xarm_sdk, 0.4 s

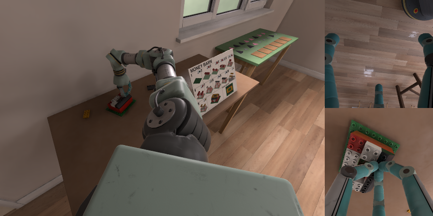R 405 -652 842, 0 0 -100, -95 31 0, 1, tips 0 -10 146, 7 4 146, -7 4 146. L 51 607 1085, 0 0 -100, 0 -100 0, 142, tips 0 82 147, 71 -41 147, -71 -41 147. Base. Head -78 47. Camera 40 -78 1402, 14 -66 -73, -98 -21 0
right.set_servo_cartesian([405.0, -652.4, 842.1, -179.9, 0.1, -108.3])
right.set_gripper_position(6)
right.move_thumb(0.0, -9.6, 146.4)
right.move_index(6.7, 4.0, 145.7)
right.move_middle(-7.3, 3.8, 145.8)
left.set_servo_cartesian([50.8, 607.0, 1085.5, 180.0, 0.1, -0.1])
left.set_gripper_position(850)
left.move_thumb(0.0, 82.0, 146.6)
left.move_index(71.1, -41.0, 146.5)
left.move_middle(-71.1, -41.0, 146.5)
base.move(0.0, 0.0, 0.0)
head.move(-77.8, 47.2)

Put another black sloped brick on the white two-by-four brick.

right.set_servo_cartesian([405.1, -652.4, 874.2, -180.0, 0.1, -108.2])
right.set_gripper_position(425)
right.move_thumb(0.0, -45.6, 146.6)
right.move_index(39.3, 22.7, 146.6)
right.move_middle(-39.6, 22.8, 146.8)
left.set_servo_cartesian([51.2, 606.3, 1085.8, 180.0, 0.2, -0.1])
base.move(0.1, 0.0, 0.0)
